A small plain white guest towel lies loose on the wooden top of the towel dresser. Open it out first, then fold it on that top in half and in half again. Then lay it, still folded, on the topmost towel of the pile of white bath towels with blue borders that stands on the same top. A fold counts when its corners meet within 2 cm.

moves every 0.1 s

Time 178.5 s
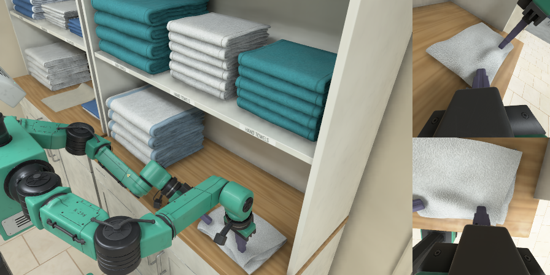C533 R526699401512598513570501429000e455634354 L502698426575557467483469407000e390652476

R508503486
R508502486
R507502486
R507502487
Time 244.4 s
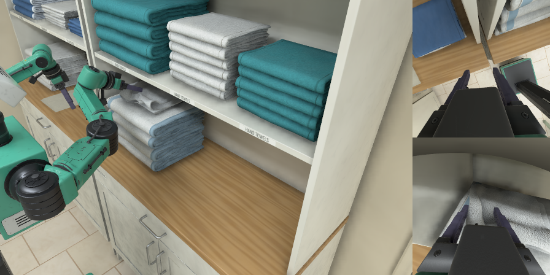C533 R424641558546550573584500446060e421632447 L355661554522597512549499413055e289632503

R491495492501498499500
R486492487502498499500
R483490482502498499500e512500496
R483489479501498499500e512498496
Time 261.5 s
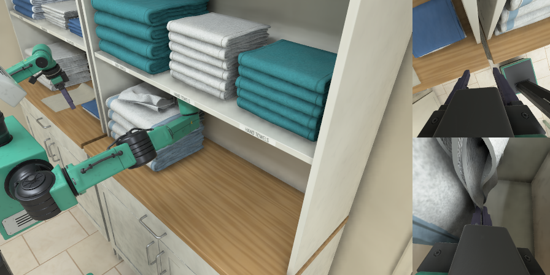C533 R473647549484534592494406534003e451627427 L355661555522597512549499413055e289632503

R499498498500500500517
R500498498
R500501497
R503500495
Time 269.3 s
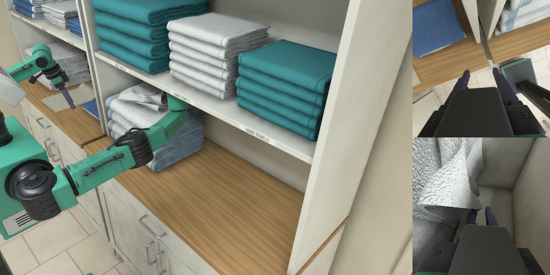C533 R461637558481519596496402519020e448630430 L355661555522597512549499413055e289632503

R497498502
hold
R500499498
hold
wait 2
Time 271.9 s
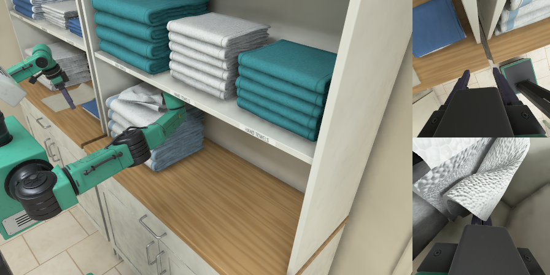C533 R460640559483526595450415514003e446630432 L355661555522597512549499413055e289632503

hold
hold
R500499493499502504500
R501499488499503507500
R502499486499503509500
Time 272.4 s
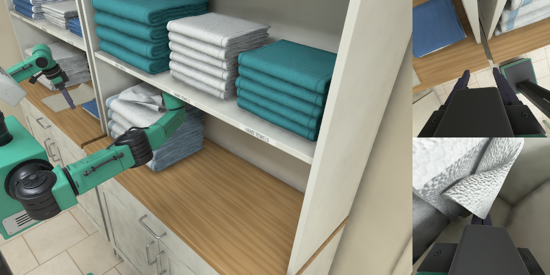C533 R460640557484526595454412516003e449629429 L355661555522597511549499413055e289632503

R503500486498503509500
R502500487498503509500
R502500488498503509500
R502500487498503509500
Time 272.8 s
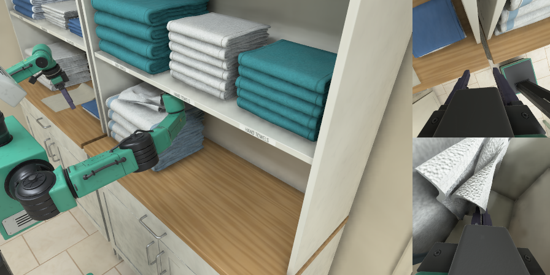C533 R461641552485526595467408520003e454627423 L355661555522597511549499413055e289632503

R503499487498503509500
R503499487498504509500
R502499488498503509500
R501500492499502506500
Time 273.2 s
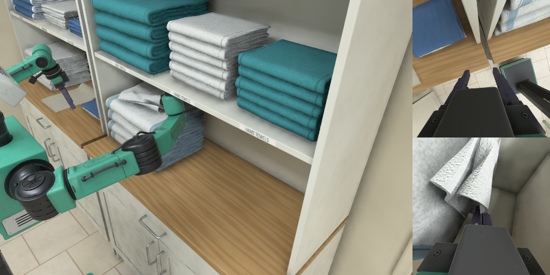C533 R462641548486527595480405524003e457625418 L355661554522597512549499413055e289632503

R500499496
R500499498
hold
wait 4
R500499499
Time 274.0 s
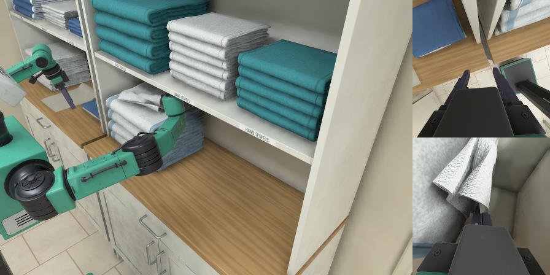C533 R463641547487527595482405524003e457625417 L355661555522597512549499413055e289632503

hold
R500499498
hold
R502500499499500501500
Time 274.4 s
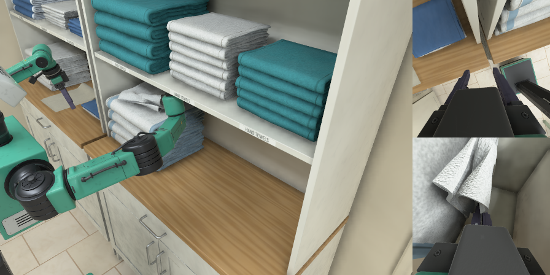C533 R463641547486527595482405525003e457625417 L355661555522597512549499413055e289632503

R504502500498501503500e496494506
R505504501497502505500e495494506
R505506501497502505500
R504504502497502504500
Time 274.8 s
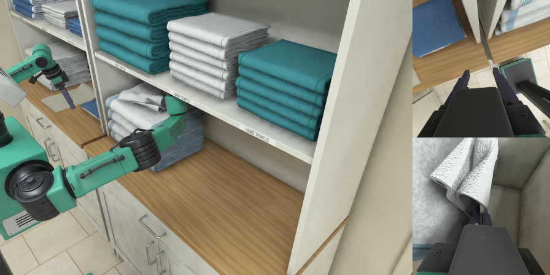C533 R465643548486530594489405529003e455624419 L355661555522597512549499413055e289632503

R503503503498501504500
R501501505498501503500
R500501506499501502500
R499500507499501502500
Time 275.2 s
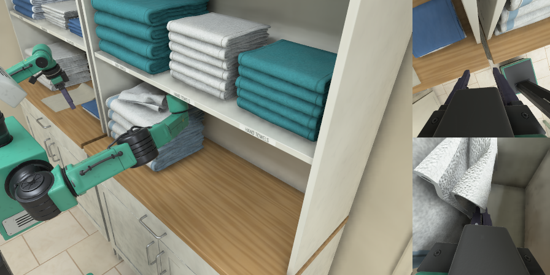C533 R465644551486532594493405531003e453624423 L355661555522597512549499413055e289632503

R499500507499501503500
R500500505498502502500
R500503502
R500503500499500500500
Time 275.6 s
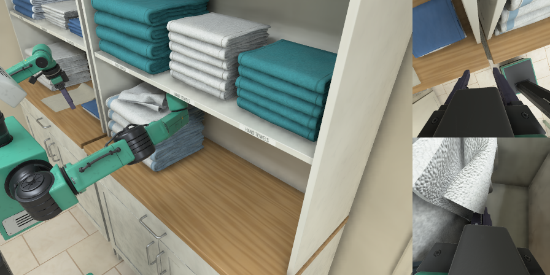C533 R465645554487534593495406533003e450624427 L355661555522597512549499413055e289632503

R500503498499500500500
R500502497
R501501494
R502500491
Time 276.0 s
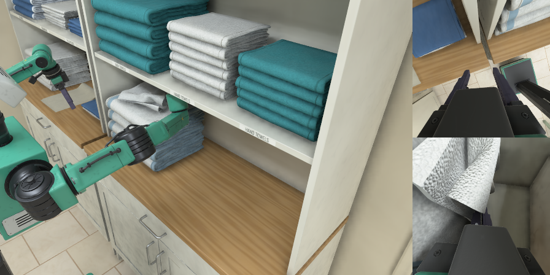C533 R465646553487534593495406534003e450624427 L355661555522597511549499413055e289632503

R503499490
R503500490
R503500490
R502500491
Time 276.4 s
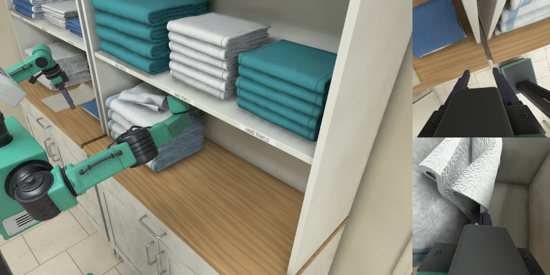C533 R467646550487534593495406534003e453623423 L355661555522597512549499413055e289632503

R502500491
R502499492
hold
hold
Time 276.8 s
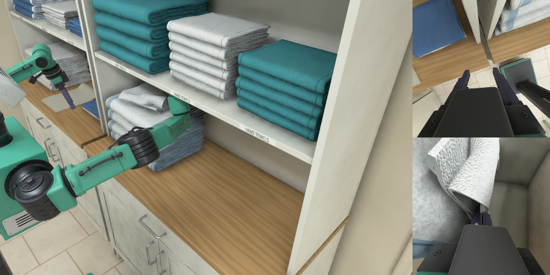C533 R467646548487534593495406534003e454623421 L355661555522597512549499413055e289632503

R500500498
hold
R500499497
R500497496500501500500
R501496494501502501500
R501497493
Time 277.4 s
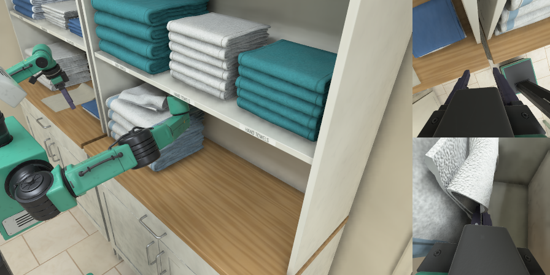C533 R467645547488533594496406533003e455622420 L355661555522597511549499413055e289632503

R500498494500500500513
R500498496
hold
hold
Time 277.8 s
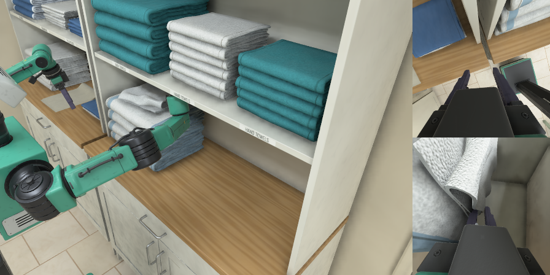C533 R468644546489533594496406533016e456622418 L355661555522597512549499413055e289632503

R500500498500500500507
R501498497502500500500
R503499495502500501500
R506499492502499501500
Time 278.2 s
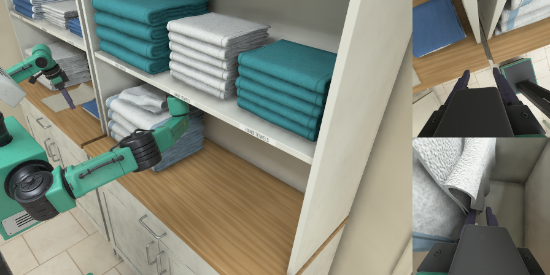C533 R468644546488531594496405531022e456623418 L355661555522597512549499413055e289632503

R508498489502499500500
R509498487502499500500
R507497486501498500503
R504496484501498500500
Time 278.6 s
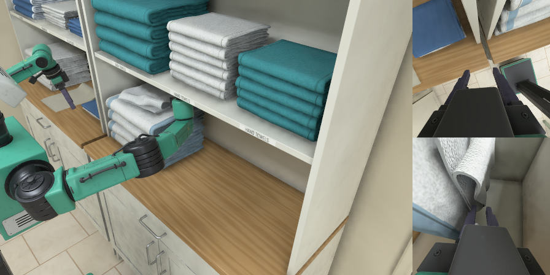C533 R471643541486529595496404528022e459624413 L355661554522597512549499413055e289632503

R502495481502498500508
R501495478502497500500
R501496482502497500500
hold
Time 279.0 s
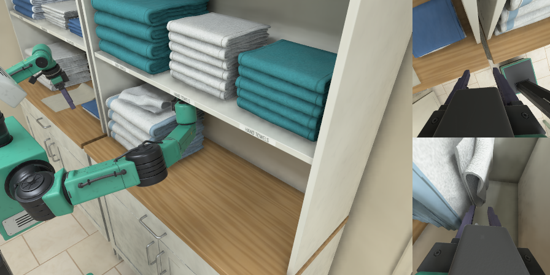C533 R472641534484526595495403526030e462625406 L355661554522597512549499413055e289632503

hold
hold
hold
hold
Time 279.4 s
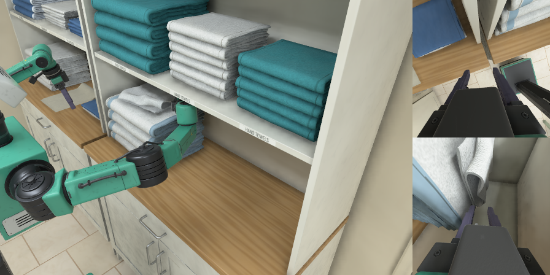C533 R472642534483526595495403526030e462625406 L355661555522597511549499413055e289632503

R501501502498502505503
R502504507497503509500
R502505509497503509500
R501505509497502508500
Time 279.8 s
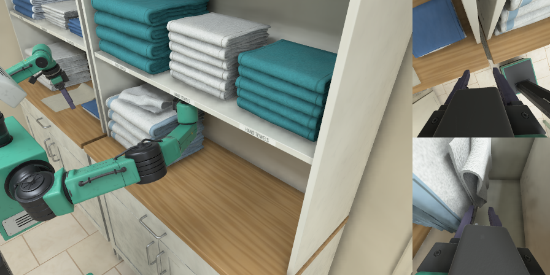C533 R473643537483528595505404529033e460625409 L355661554522597512549499413055e289632503

R500502508498502506500
R499500506499502505500
R498500506499502504500
R498500506499501503500
